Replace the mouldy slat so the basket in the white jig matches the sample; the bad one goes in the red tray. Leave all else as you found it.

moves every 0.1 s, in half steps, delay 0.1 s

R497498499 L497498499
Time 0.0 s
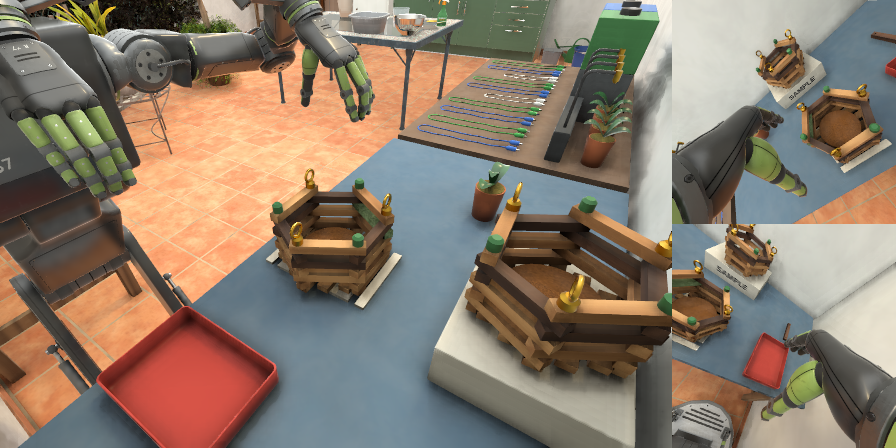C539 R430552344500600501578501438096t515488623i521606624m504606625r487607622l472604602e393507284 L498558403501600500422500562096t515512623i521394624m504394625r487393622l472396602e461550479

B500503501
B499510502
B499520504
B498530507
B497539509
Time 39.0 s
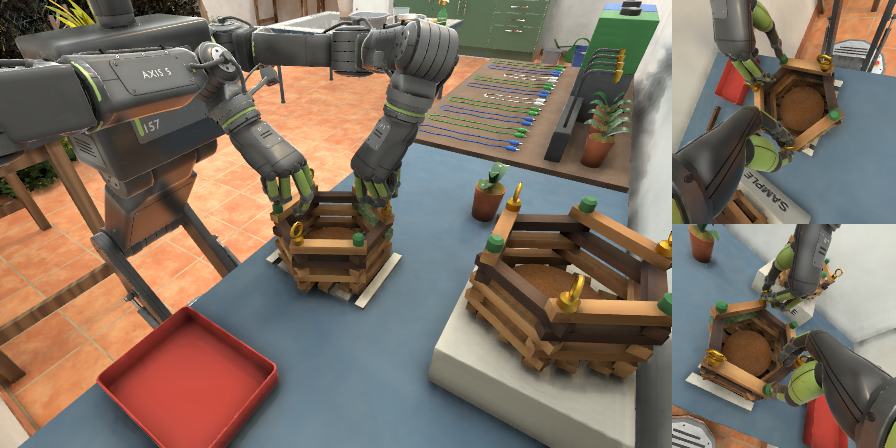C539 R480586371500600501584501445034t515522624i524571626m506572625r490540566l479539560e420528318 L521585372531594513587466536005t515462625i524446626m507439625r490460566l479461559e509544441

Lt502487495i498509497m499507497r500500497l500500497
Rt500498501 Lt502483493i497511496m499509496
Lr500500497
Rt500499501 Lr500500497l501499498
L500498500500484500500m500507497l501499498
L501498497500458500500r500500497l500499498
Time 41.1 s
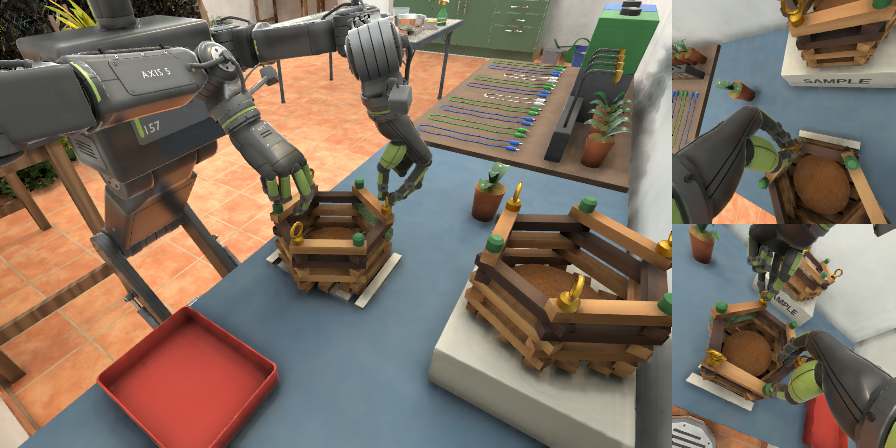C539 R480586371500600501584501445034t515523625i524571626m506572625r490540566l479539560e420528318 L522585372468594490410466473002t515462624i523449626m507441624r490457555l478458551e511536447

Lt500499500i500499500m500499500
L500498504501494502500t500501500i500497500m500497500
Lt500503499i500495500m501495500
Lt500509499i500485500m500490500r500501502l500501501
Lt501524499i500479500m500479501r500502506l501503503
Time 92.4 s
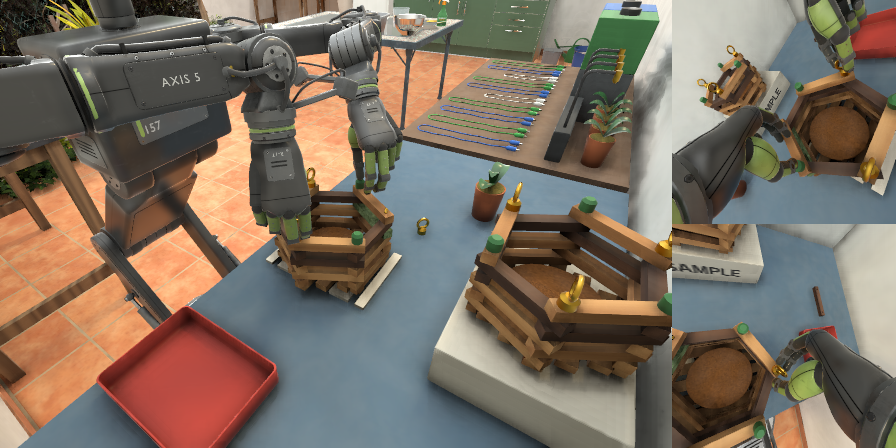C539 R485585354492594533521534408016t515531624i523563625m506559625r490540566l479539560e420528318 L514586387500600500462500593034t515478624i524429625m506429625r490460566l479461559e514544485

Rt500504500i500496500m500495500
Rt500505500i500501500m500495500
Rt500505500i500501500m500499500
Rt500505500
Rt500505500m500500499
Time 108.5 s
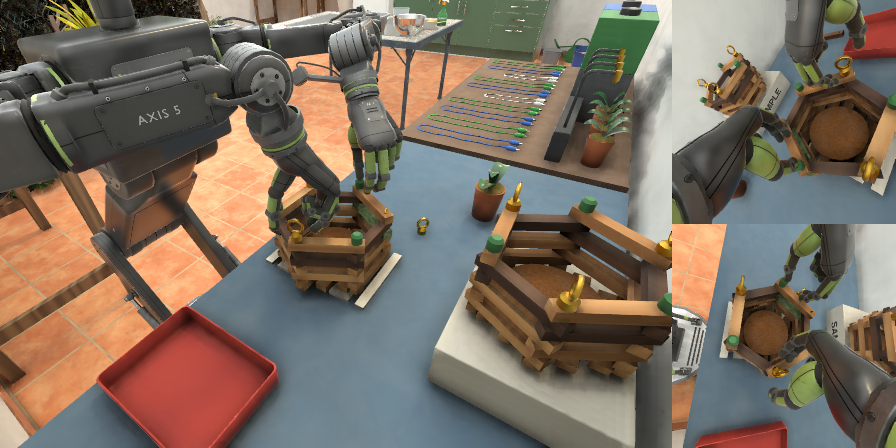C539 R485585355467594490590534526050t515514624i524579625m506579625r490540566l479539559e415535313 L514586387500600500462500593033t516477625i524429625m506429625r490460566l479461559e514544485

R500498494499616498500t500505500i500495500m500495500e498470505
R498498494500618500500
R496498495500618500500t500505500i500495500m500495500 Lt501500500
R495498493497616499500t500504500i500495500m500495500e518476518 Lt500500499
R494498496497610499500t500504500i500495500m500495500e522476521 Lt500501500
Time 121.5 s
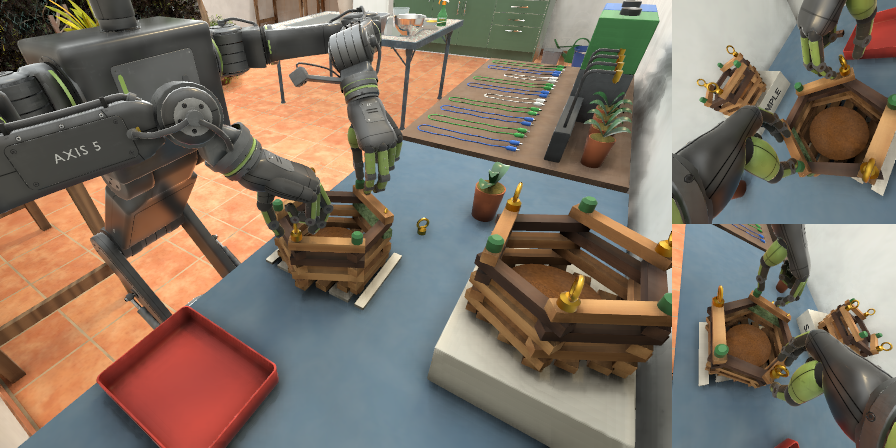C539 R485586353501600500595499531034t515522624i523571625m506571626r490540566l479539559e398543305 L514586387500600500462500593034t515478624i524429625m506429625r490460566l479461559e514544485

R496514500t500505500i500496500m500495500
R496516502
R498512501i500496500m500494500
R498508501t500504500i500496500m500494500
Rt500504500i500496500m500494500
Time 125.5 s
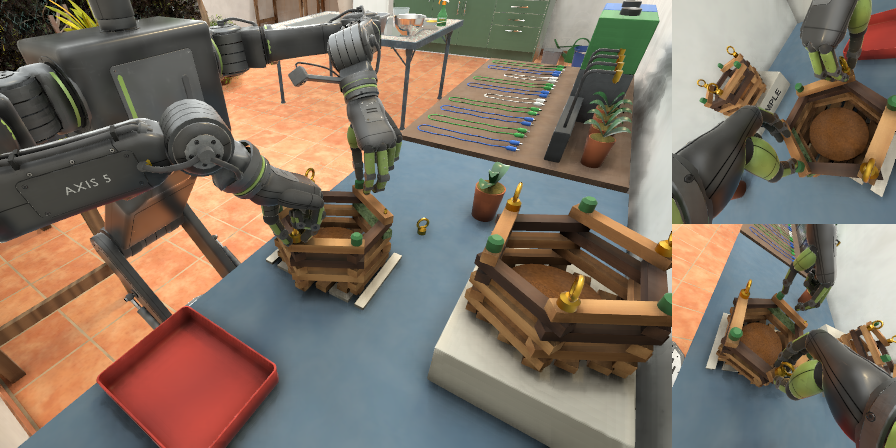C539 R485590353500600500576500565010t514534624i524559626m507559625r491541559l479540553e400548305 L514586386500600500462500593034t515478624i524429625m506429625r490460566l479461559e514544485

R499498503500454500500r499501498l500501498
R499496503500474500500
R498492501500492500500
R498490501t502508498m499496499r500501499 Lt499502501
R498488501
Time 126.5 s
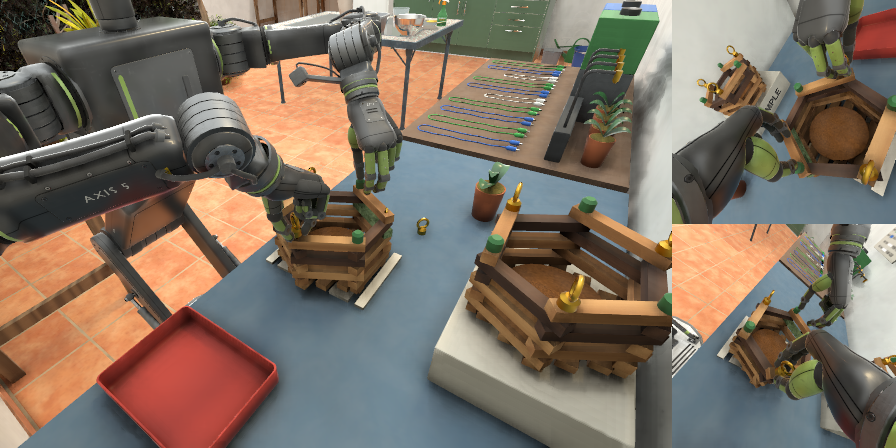C539 R485587353500600500560500580009t515535624i524558625m506559625r490542556l478541551e403549306 L514586387500600500462500593035t514479624i524429625m506429625r490460566l479461559e514544485

hold
Lt502500501
hold
hold
Lt503500500
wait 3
Lt503499500
R496494502
R491482499500504500500
R479474496500510500500
R450486488500524500500
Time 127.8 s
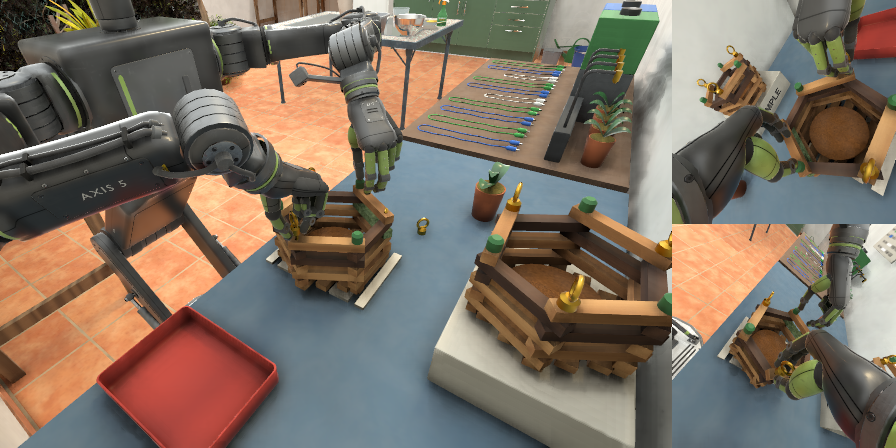C539 R483585353500600500562500578009t515535624i524558625m506559625r490542556l478541551e400547305 L514586387500600500462500593034t515478624i524429625m506429625r490460566l479461559e514544485

R425506479500540500500e402486477
R415528476500552500500e389496480
R421550480500558500500e399512489
R445574486500556500500e425520496
R465588493500552500500 Lt501501501
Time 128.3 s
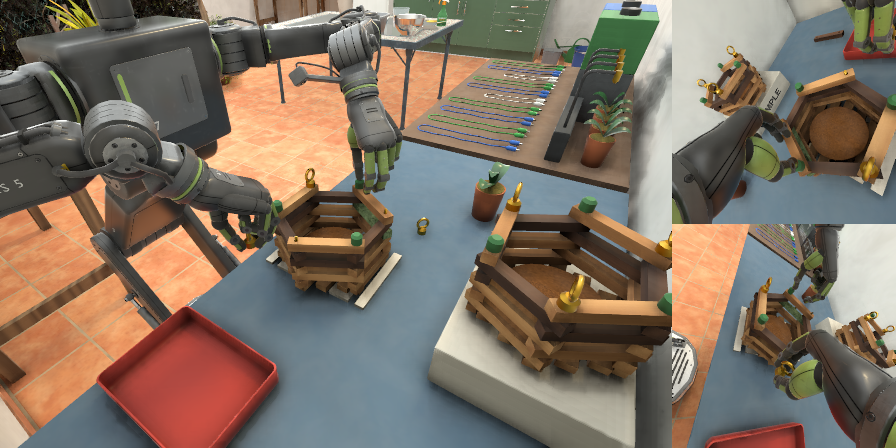C539 R464592347500600500589500545009t515535624i524558625m506559625r490542556l478541551e375548301 L514586386500600500462500593033t516477624i524429625m506429625r490460566l479461559e514544485

R477586496500546500500
R484572498500538500500t500507498i498493498r500501499
R491554499500524500500
R496538500500510500500
R498530501
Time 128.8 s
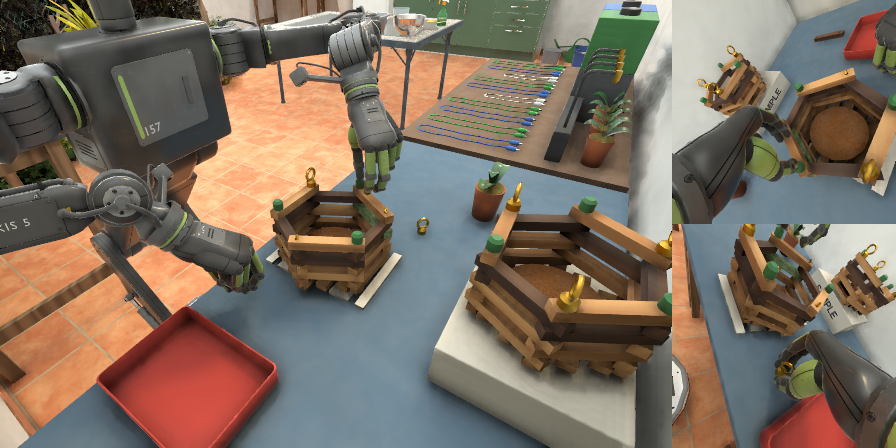C539 R459613346500600501599500513009t514534624i523558625m506559625r490543556l478541551e371556302 L514586387500600500462500593034t515478625i524429625m506429625r490460566l479461559e514544485

R498526501
R498514501
hold
hold
hold
hold
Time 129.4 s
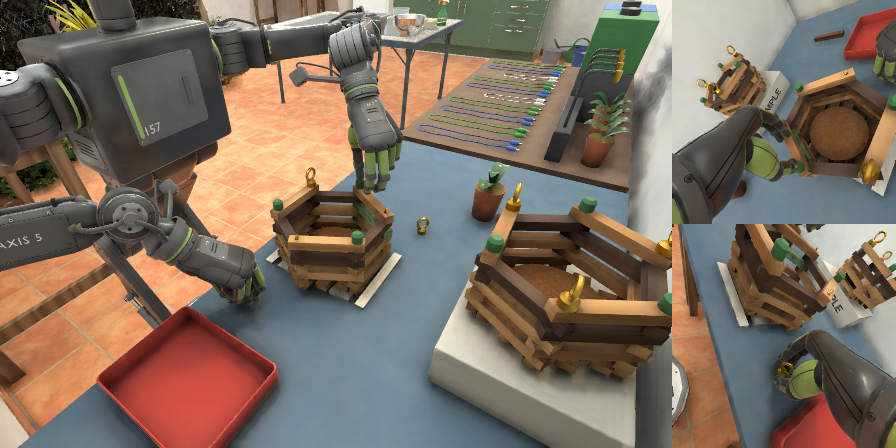C539 R459617346500600500599500512009t514534624i523557625m506559625r490543556l478541551e371557302 L514586387500600500462500593034t515478625i524429625m506429625r490460566l479461559e514544485

R500496500499502498500
Lt502499500
R501498502
hold
hold
hold
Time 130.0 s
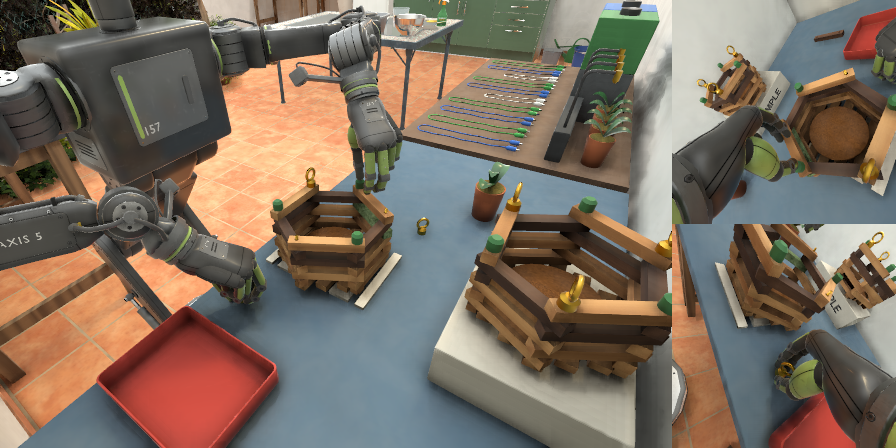C539 R459617346501600500599499512009t514534624i523557625m506559625r490543556l478541551e371558302 L514586387500600500462500593034t515478625i524429625m506429625r490460566l479461559e514544485

R498500501
R498504501 Lt502499500
R500508500
R500508500
R499508503
R499508503
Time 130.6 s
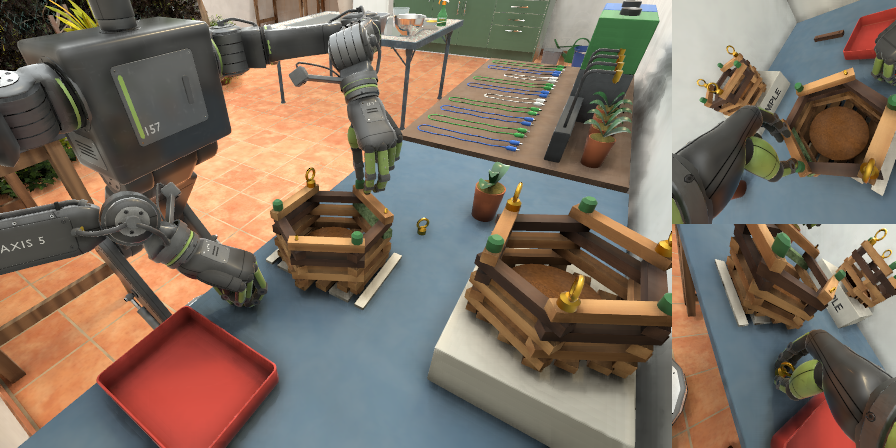C539 R459619346501600500599499512009t514534624i523557625m506559625r490543556l478541551e371559302 L514586387500600500462500593034t515478624i524429625m506429625r490460566l479461559e514544485

R498498501 L498498501
hold
Lt500501500
Lt499501500
hold
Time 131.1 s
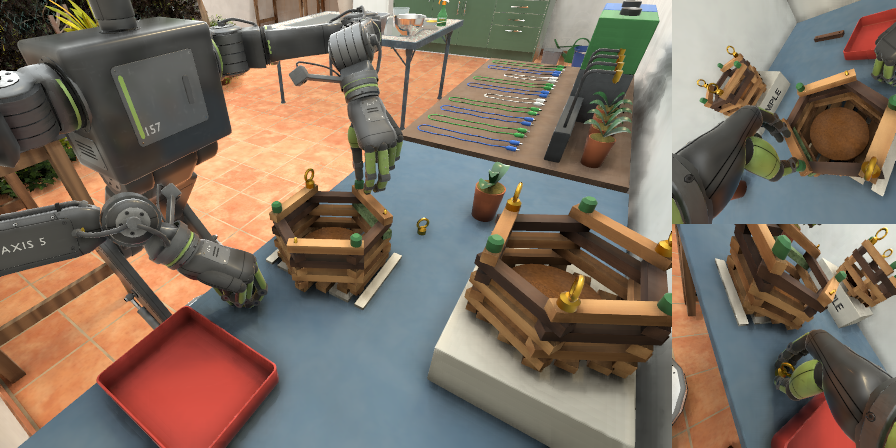C539 R459619346501600500599499512009t513534624i523557625m506558625r490543556l478541551e371559302 L514586386500600500462500593033t517477624i524429625m506429625r490460566l479461559e514544485

L499500503t498501500
Rt502507498i499495498m501497498
Rt501503499i500498499m500499499 L499486503
Rt500499500i500501500m500501500 L499468503
Rt500497500i500503500m499503500 L491458504508486503500
Rt500496500i500504500m500504500 L474460506519466510500
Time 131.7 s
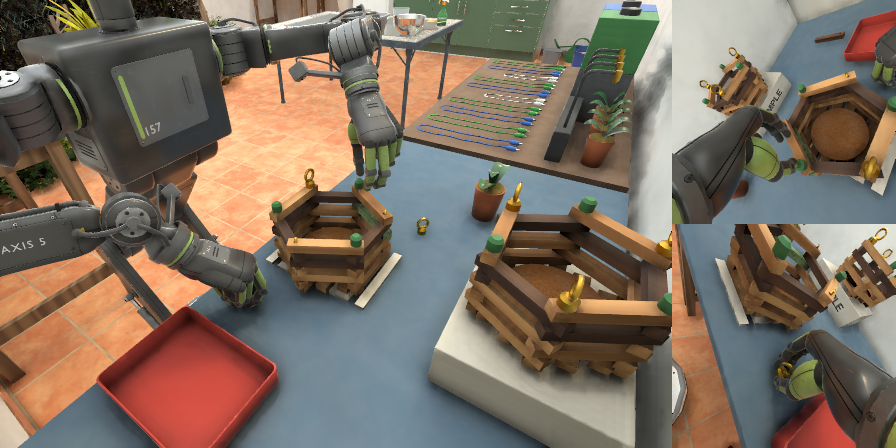C539 R459619346501600500599499512012t513533624i523558625m506560625r490543556l478541551e371559302 L514582387500600501461499592034t515478624i524429625m506429625r490460566l479461559e514541484

R498484501t501489500i500513500m500512500r500499502l500499502 L449472512522456513500
R498466501499500503500t501491500i500511500m500510500r500498506l500499503 L423486523523452514500
R501452502499498503500t501495500m500506500r500499504l501497504 L412494529523450519500e494460453
R502444504499496503500t501499500r500498504l501499505 L416498527522450521500
R508430503499486503500r500499505 L437506521516462517500
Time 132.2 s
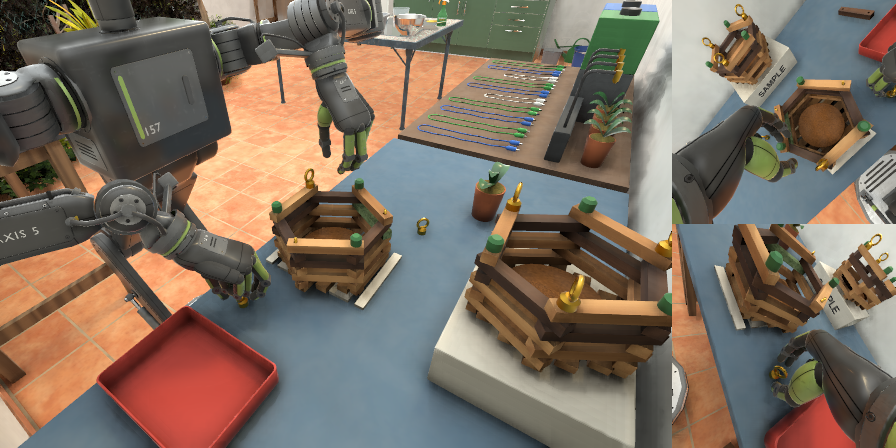C539 R459612346499600500599501513034t514523624i523571625m506571625r490541560l479539555e372555302 L496577392481597517428475565034t515478624i524429625m506429625r490460566l479461559e514531471

R516416507500472500500l500500503 L462516513510478509500
R526408507500462500500r500501503 L484514509504490505500
R533404508500456500500r500500502l500500502
R552416516500452500500r500500501 L499500503501500502500
R575438521500450500500e594476509
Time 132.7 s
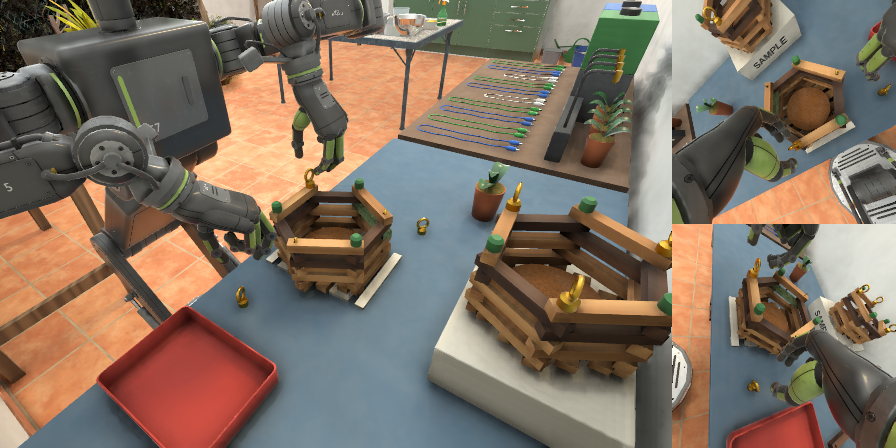C539 R466588347500600499590501543034t515522624i523571625m506571625r490540566l478539559e381546301 L488579394471594519421466551034t515478624i524429625m506429625r490460566l479461559e514531469

R594464525500450500500
R601482526500452500500
R603490525502456499500
R603490525502456499500
R598490523499458498500
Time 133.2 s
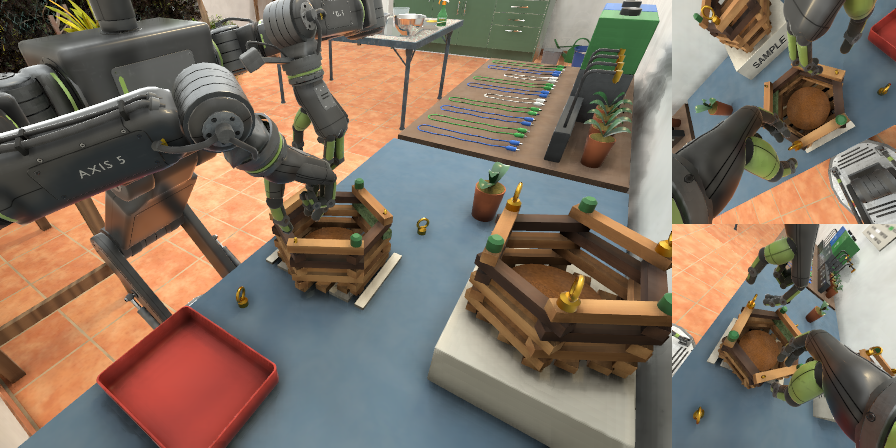C539 R493581354499600500562501578034t515523624i523571625m506571625r490540566l478539560e414546311 L488580394471594519421465551034t515478624i524429625m506429625r490460566l479461559e514532469

R591492522499462498500
R565502517499472498500
R534512510499484498500
R512510502
R501502497
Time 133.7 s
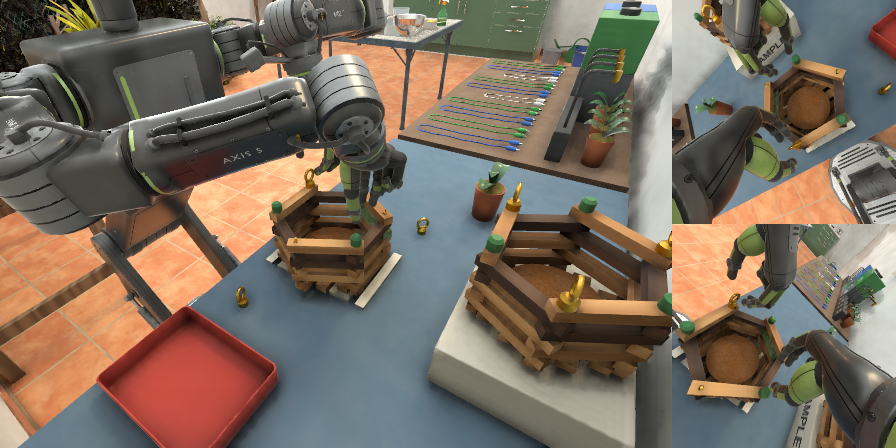C539 R511582359499600500539500592034t515523624i523571625m506571625r490540566l478539560e432546325 L489580395471594519421465551034t515478624i524429625m506429625r490460566l479461559e514531469

R497498499499500498500
R497498499
hold
hold
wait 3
R496498502
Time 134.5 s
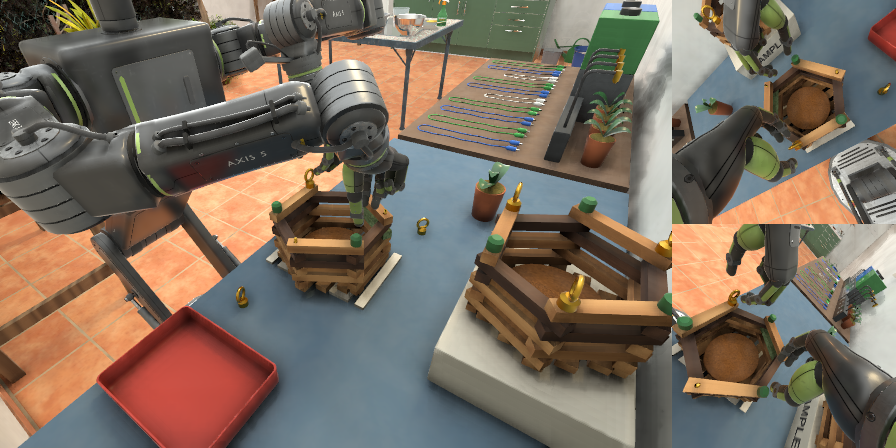C539 R511582358500600500539500592034t515523624i523571625m506571625r490540566l478539560e432547325 L488580394471594519421465551034t515478624i524429625m506429625r490460566l479461559e514532469

hold
R496498500
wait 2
R495510498e499500498 L496510500
R492520497 L492520497t500495500i500505500m500505500
R495520498 L492524497
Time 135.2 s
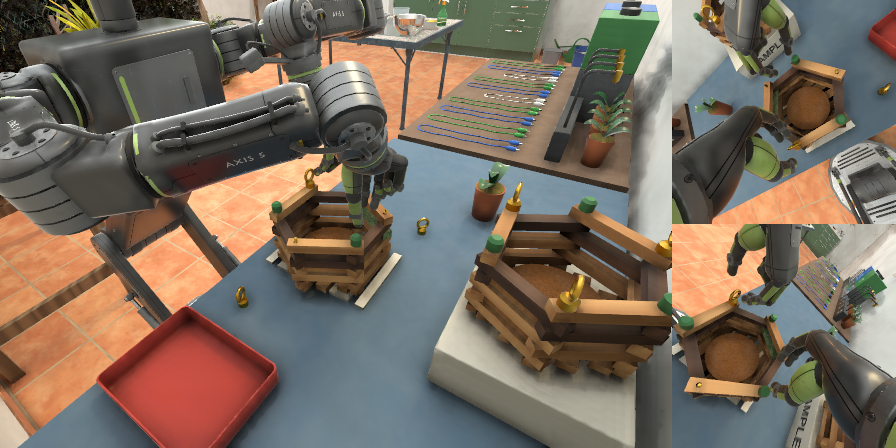C539 R511584358500600499539500592034t515523624i523571625m506571625r490540566l478539560e431547324 L488581394471594519421465551033t515478624i524429625m506429625r490460566l479461559e514532468

R497516497 L496522500t500495500i500505500m500505500
R496512500 L498512501t500496500i500505500m500505500
R496512502 Lt500496500i500505500m500505500
R498514501 Lt500496500i500505500m500505500
R498514501m501500501 Lt500496500i500505500m500505500
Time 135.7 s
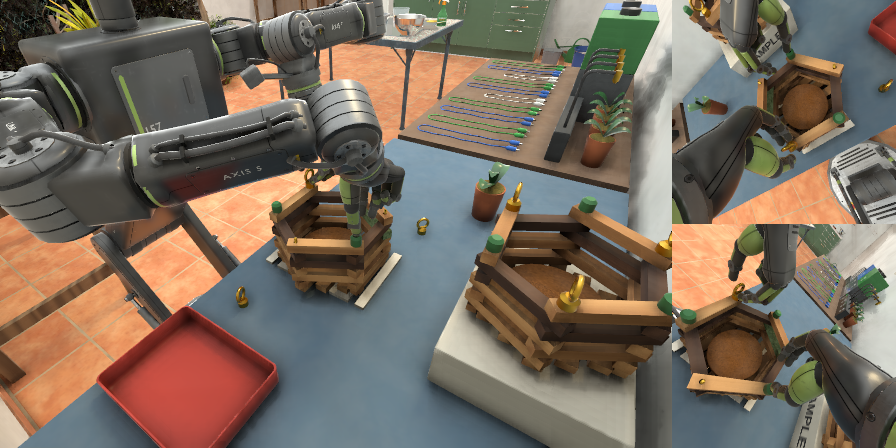C539 R510586358501600499539500592034t514523624i523571625m506571625r490540566l478539560e431548324 L487585394471594519421466551017t515470624i524438626m506438625r490460566l479461559e514534468

Rt501500501 Lt500496500i500505500m500505500
Lt500496500i500506500m500505500
Lt500496500i500506500m500501500
Lt500496500i500501499m500499499
Lt500495500
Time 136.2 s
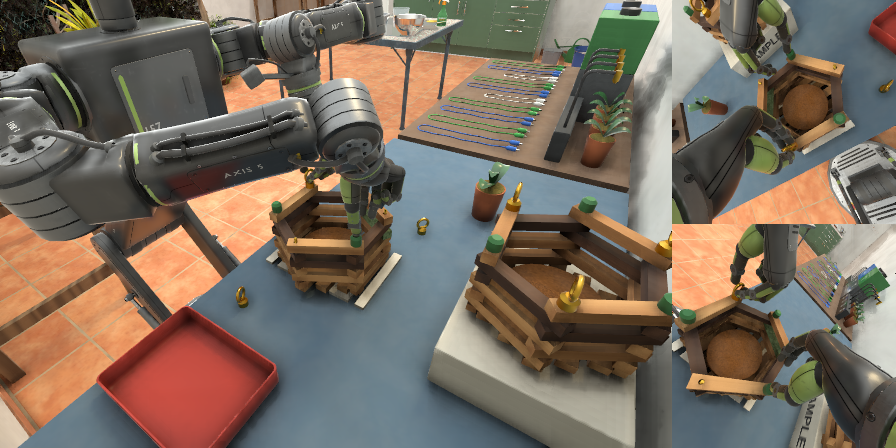C539 R511586358500600499539501592034t515522624i523571625m507571626r490540566l478539560e431548324 L488585394471594519421466551006t515464624i524444626m506442626r490460566l479461559e514534468

Lt500495500
L498498501500498500500t500499500i499502500
L498498501500486500500t501493497i498506498m500504498r500500499l500500499
L500498500500470500500t502484493i498511496m499509496r500500497l501500497
L501498502500454500500t503476489i498513495m499512495
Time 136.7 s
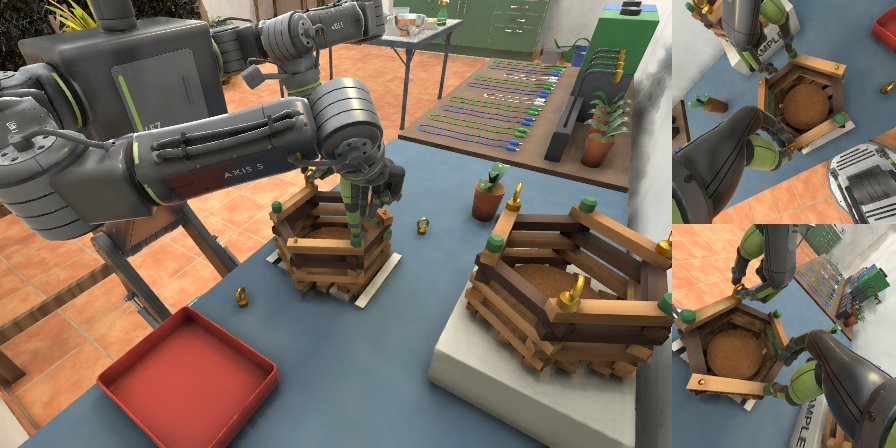C539 R511586358500600499539501592034t515522624i523571625m507571626r490540566l478539560e431548324 L487585394470594517418465545002t515460624i523444625m507441625r490460565l479461559e514534467

L501498502500444500500m499512495r500500497l501499497
L499498503502440499500i498510496r500500497
L499498503502438499500l500500498
Rt501500501 L499498503500436500500i497509496r500500497l500500498e495486483
L500498504500438500500e492474486
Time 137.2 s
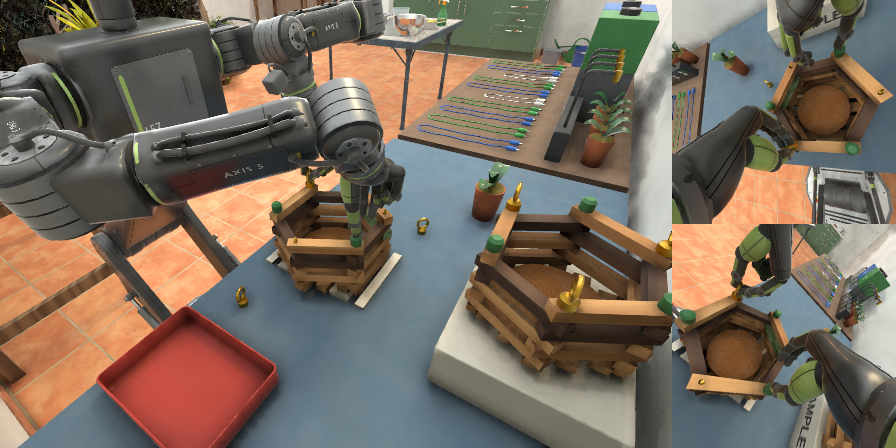C539 R511586358500600499539501592034t515522624i523571625m507571626r490540566l478539560e431548324 L487585394466594498406466496001t515460624i524446625m506442624r491460561l479460555e513531462

L499496503501450502500r499500497l500499498e491470489
L501496502501462502500t502482492i499507497m499508496r500500498
L501498502500480500500t501494498i500502499m500503499r500500501l501500500
Rt501499500 L501498502500494500500t500501500i500499500m500499500l500501501
Lt500503500i500497500m500496500
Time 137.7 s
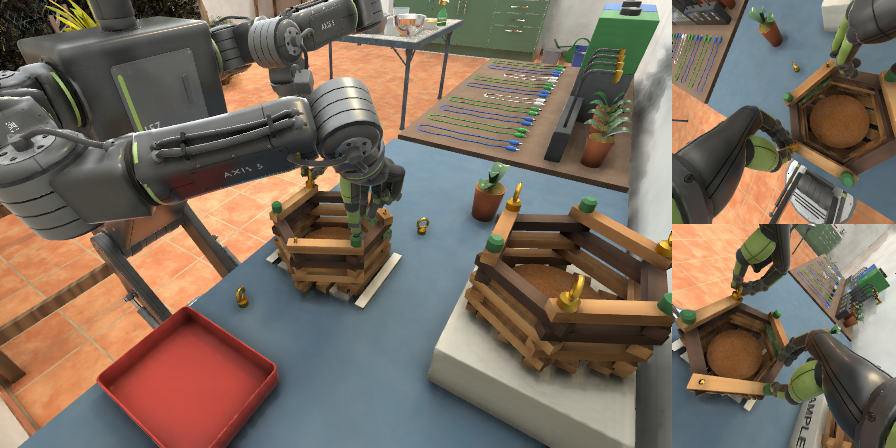C539 R511586358500600499539501592034t515523625i523571625m507571626r490540566l478539560e431548324 L487585394469594487413466464002t515461624i523446624m506442624r491460559l479460553e512527460

Lt500504500i500495500m500495500
Lt501518500i501483501m500483501r500500502l500500503
Lt501525500i501478501m500481501
Lt500518500m500487501r500500502l500500503
Lt500507500m500495500r500500502l500500503
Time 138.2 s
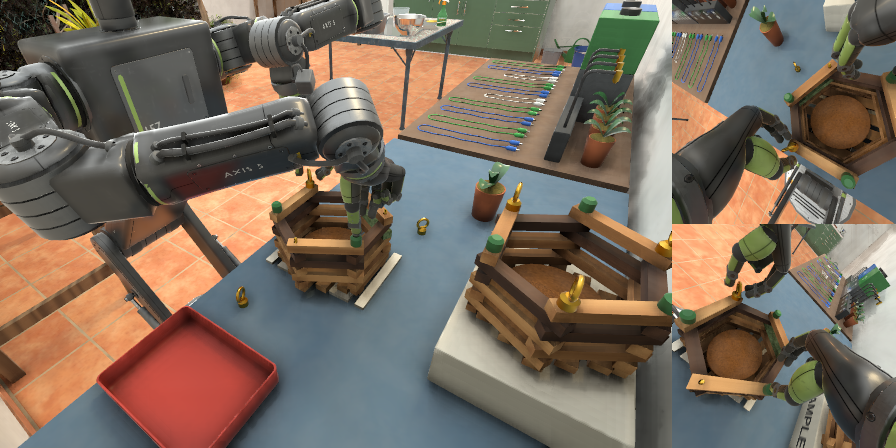C539 R511586358500600499539501592034t515522624i523571625m507571626r490540566l478539560e431548324 L488585394469594487413466463043t515483625i524426625m506423626r491460562l478460556e512528460

Li500497500r500500502l500500502
Rt502500500 Lr500500502l500500502
Lr500500502
L499498498500504500500l501500501
L499498498500526500500r500500502
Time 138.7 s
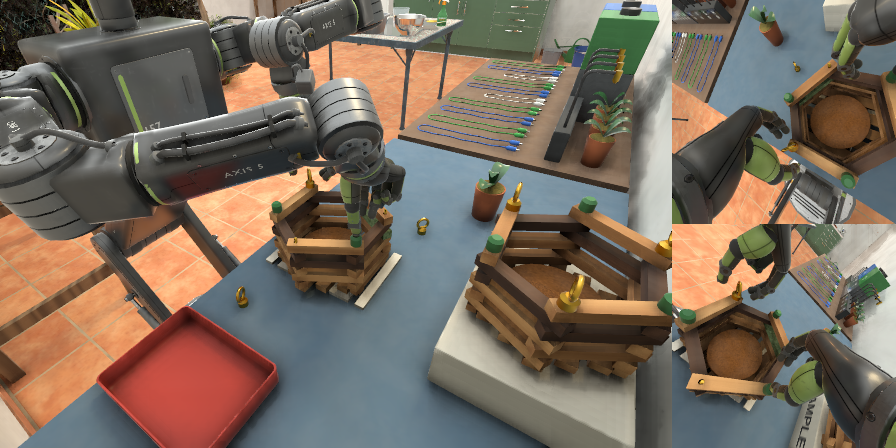C539 R511586358500600499539501592034t515522624i523571625m507571626r490540566l478539560e431548324 L488585394468594487413466464049t515486625i524421625m506421626r491460565l478461559e512528460

L499498498500554500500e503502518
L498500496498584501500
L498498494498606501500
L498498494500614500500e506514532
L495498493500616500500
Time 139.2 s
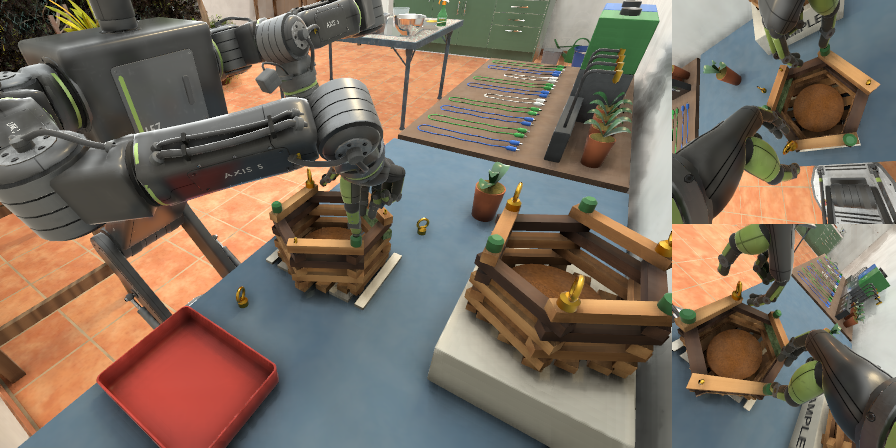C539 R511586358500600499539501592034t515522624i523571625m507571626r490540566l478539560e431548324 L488585394469594514415465539049t515486625i524421625m506421626r491460566l479461559e513530467

L493498494498616501500
L492500497498616501500
Rt501500501 L491498499498616501500e505522511
L491498499498616501500t500495500i500505500m500505500e503520503
L494498500498616501500e503526492
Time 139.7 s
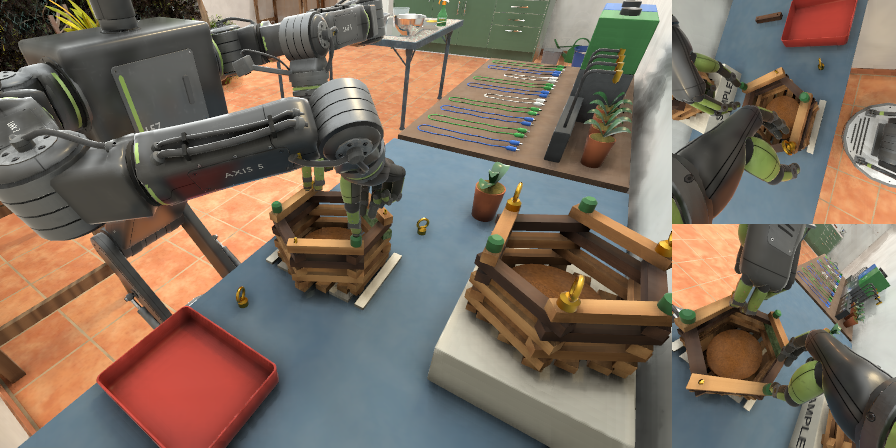C539 R511586358500600499539501592034t515522624i523571625m507571626r490540566l478539560e431548324 L487585394499594535497465594047t515485625i524422625m506422626r491460566l479461559e515537471

L492500501498616501500t500495500i500505500m500505500
L493500503497616499500t500495500i500505500m500505500
L493498505499612498500t500496500i500505500m500505500e500516474
L495498504500594500500t500495500i500505500m500505500e499506477
L497498503500570500500t500495500i500505500m500505500
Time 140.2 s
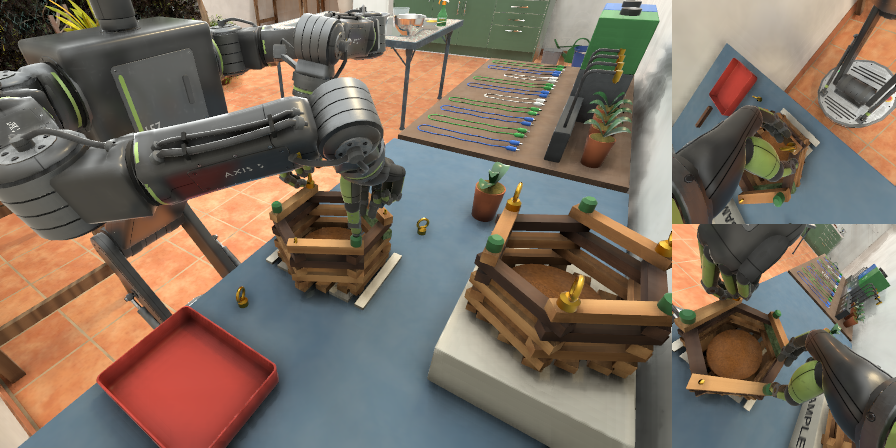C539 R511586358500600499539501592034t515522625i523571625m507571626r490540566l478539560e431548324 L487585394529594518579466551031t515477625i524431625m506431626r491460566l479461559e515542465

L499498503500538500500t500495500i500505500m500505500
Lt500495500i500506500m500506500
L498500501t500495500i500506500m500506500
L498500501500500500500t499495500i500506500m500506500
Lt499495500i500506500m500506500
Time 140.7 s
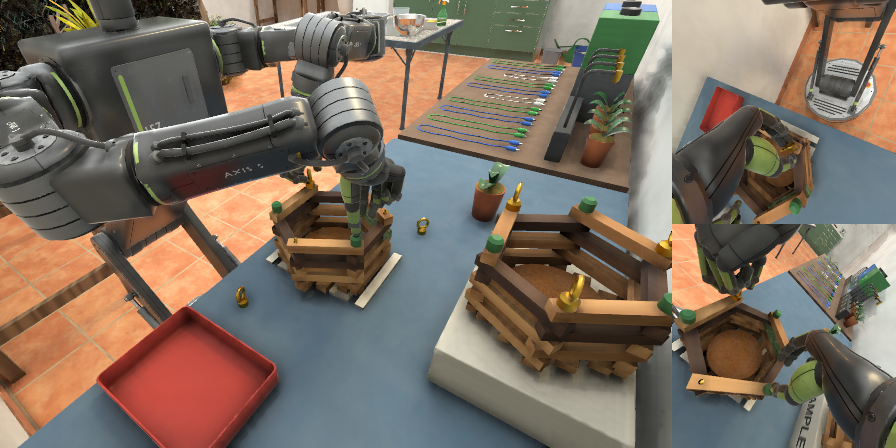C539 R511586358500600499539501592034t515522625i523571625m507571626r490540566l478539560e431548324 L487585394532594513587466537014t515469625i524440626m506440626r491460566l479461559e515543464

Lt500494500i500506500m500506500
Lt500494500i500506500m500503500
Lt500494500i500506500m500500499
Lt500497500m500503499
Rt502500500 Lt501490496i498505497m500508497r500500499l500500499
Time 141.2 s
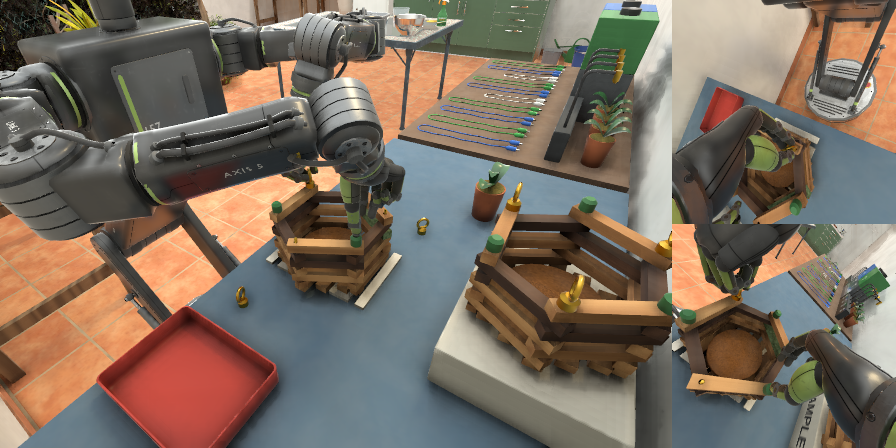C539 R511586358500600499539501592034t515523625i523571625m507571626r490540566l478539560e431548324 L487585394531594513587466537004t515463625i525446627m506443626r491460566l479461559e515543464

Lt502482492i497509495m499511495r500500497l500500497
Lt503474488i496513494m499514493
L500498500500496500500t503476490i497512495m499513494r500500497l501500497
L499498498502472499500t503479491i498511495m499512494r500500497
L501498497501444497500t502480492i498510496m498511495l500500498
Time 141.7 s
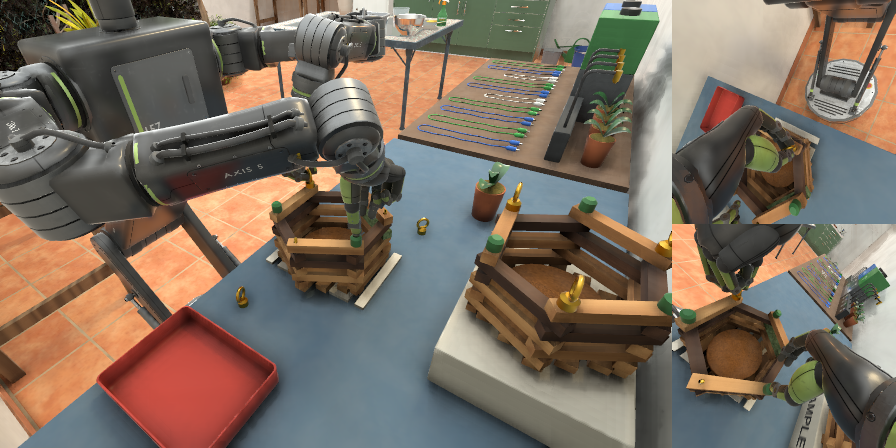C539 R511586358500600499539501592034t515523624i523571625m507571626r490540566l478539560e431548324 L487585394530594516583466544001t515462624i523447625m508445625r491460562l479461556e515543464

Rt501499500 L503498497501416497500t502481492i498509496m497510495r499500497l500500498
L506498498502396499500t502481493i498508497l500500498
L507498497502386499500t502482493m498509496r500499497l500499498e500476526
Rt502499501 L508498499501384497500l500499498e497470520
L509498501501384497500t502483493r500499498e496472510
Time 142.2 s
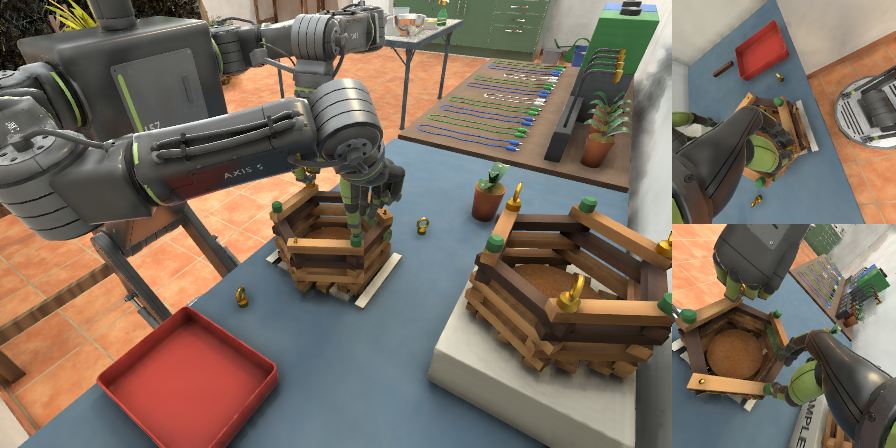C539 R511586358500600499539501592034t515522624i523571625m507571626r490540566l478539560e431548324 L487585393504594534512466593002t515462624i523446626m506445626r490460558l479460552e515538470

L508498503501382497500r500499499l500499499e495472504
L509498505502382499500t502483494r499499499l500499499
L507498508502384499500
L506498509504384498500e493470477
L504498509504384498500r500498499e492470471
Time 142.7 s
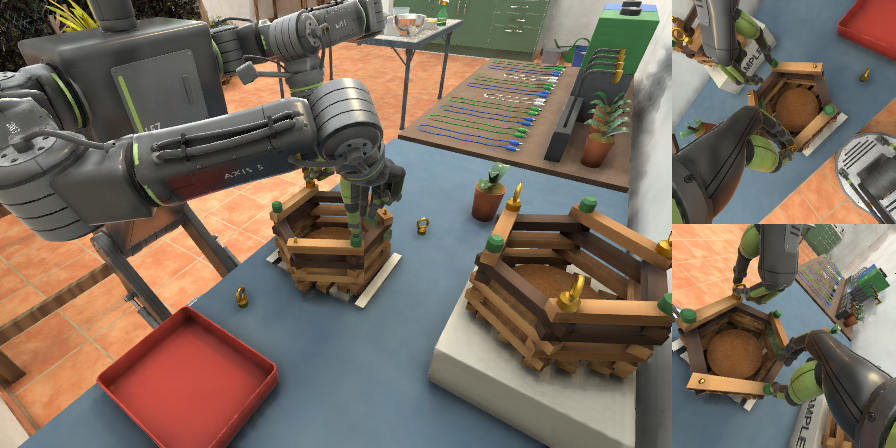C539 R511586357500600499539501592034t515523624i523571625m507571626r490540566l478539560e431548324 L488585393471594518422466552002t515462624i523446626m506445626r490459557l478458551e513531469

L501498513504384498500e493480466
L500498511502388499500t502485494i499508497m500508496e493484466
L497498510503406501500t501484494m499509496e493486473
L497498508503430501500t501487496i499506498m499507497
L498498505503462501500t500495499i499502499m499502499
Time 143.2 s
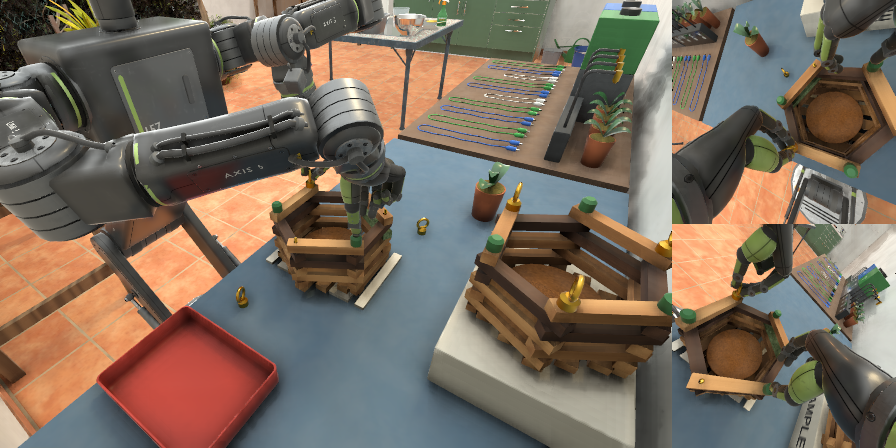C539 R511586358500600499539501592034t515523624i523571625m507571626r490540566l478539560e431548324 L488585394468594488411466468002t515463624i524447626m506445626r490457556l478458551e512527461

Lt500501500i499499500m500499500
Rt501498501 Lt500502500i500496500m500496500
L496500502500500500500t500504499i500494500m500495500
L498500501t500516499i500483500m500483499r500502503l500500503
Rt501499501 Lt500521499i500478500m500479499r500503504l500501503
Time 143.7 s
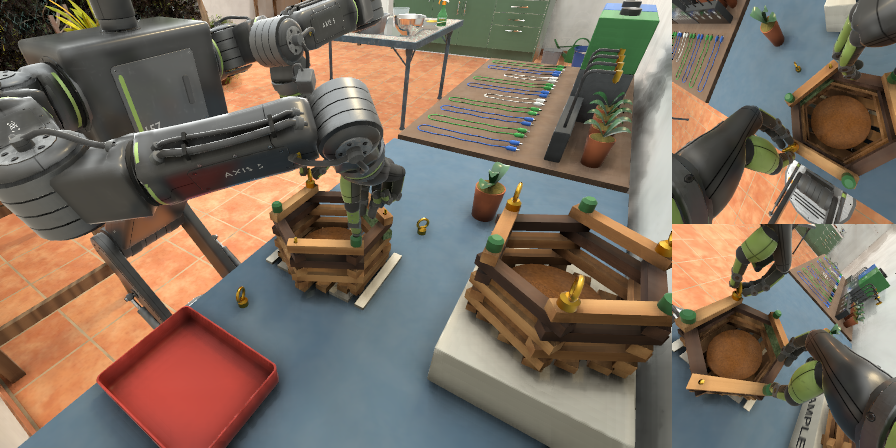C539 R511586358500600499539501592034t515522625i523571625m507571626r490540566l478539560e431548324 L488585395469594487414466463017t515470624i524438625m506436626r490458557l478458552e512526461

Lt500516500r500500505l501502506
Lm500493500r500501503l500501503
Lr500500502l500500503
Rt501499500 Lr500500502l500500502
Lr500500502
L497498499500504500500r500500502
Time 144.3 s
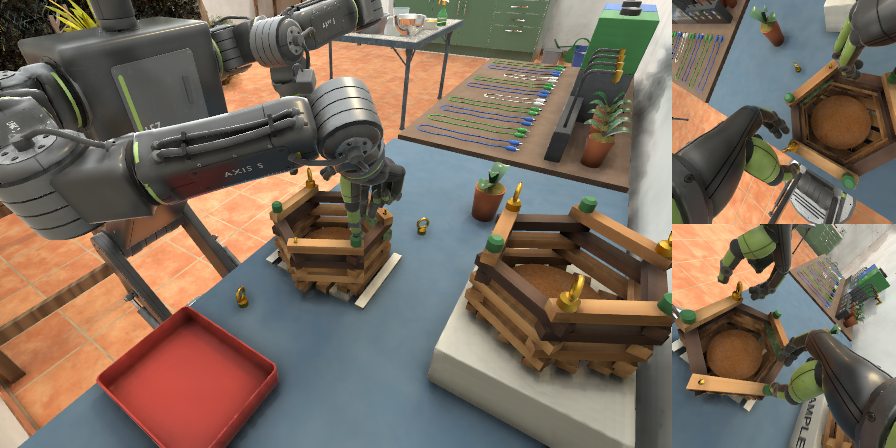C539 R511586358500600499539501592034t515522625i523571625m507571626r490540566l478539560e431548324 L488585395469594487414466463050t515486624i524421625m506421625r490459563l478460558e512527461

L499498498500528500500r500500502l501500501
L498498496500556500500r500500502
L498500494498584501500l500501501
L498498494498604501500l500501501e506514532
L498498494500614500500
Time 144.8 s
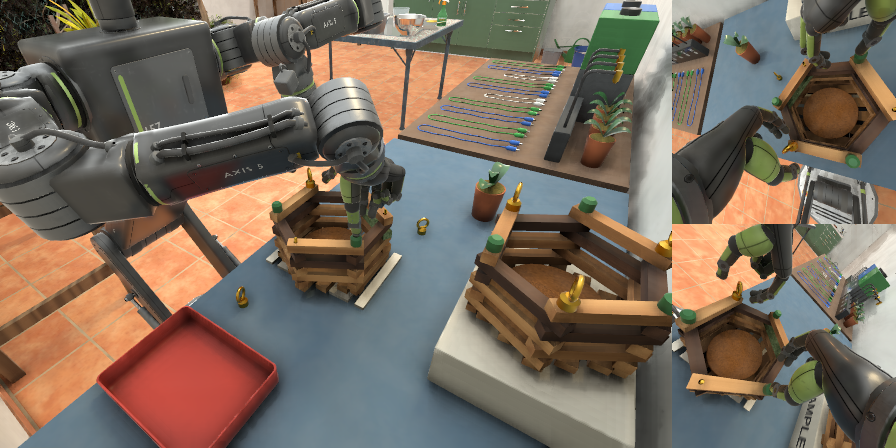C539 R511586358500600499539501592034t515522625i523571625m507571626r490540566l478539560e431548324 L488585394466594504407466510050t515486624i524421625m506421625r490459566l479461559e513529466

Rt501500500 L495498493500616500500
L493498494498616501500e506522526
L492498497498614501500e505522517
L490498497498616501500
L491500499498616501500t500495500i500505500m500505500
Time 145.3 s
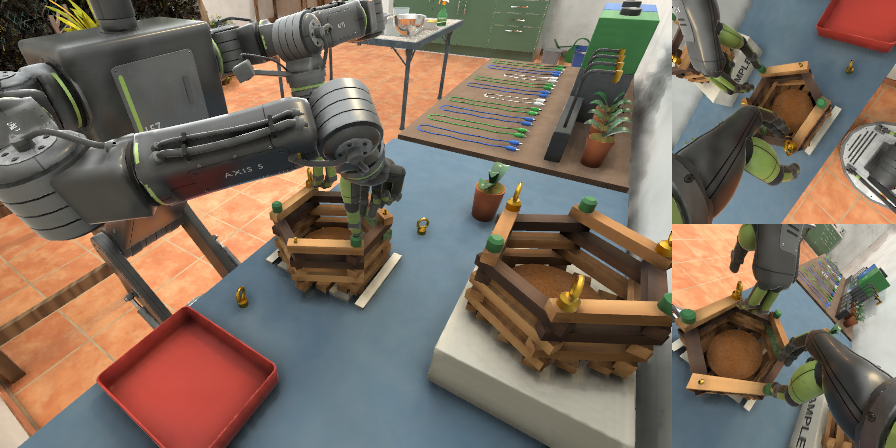C539 R511586358500600499539501592034t515522624i523571625m507571626r490540566l478539560e431548324 L487585394488594532466465588050t515486624i524421625m506421625r490459566l479461560e515536471

L494500500498616501500e502520495
L493498503500616500500t500495500i500505500m500505500
L493498503500616500500t500496500i500505500m500505500
L493498503498612501500t500496500i500505500m500505500
L495498504498594501500t500496500i500505500m500505500
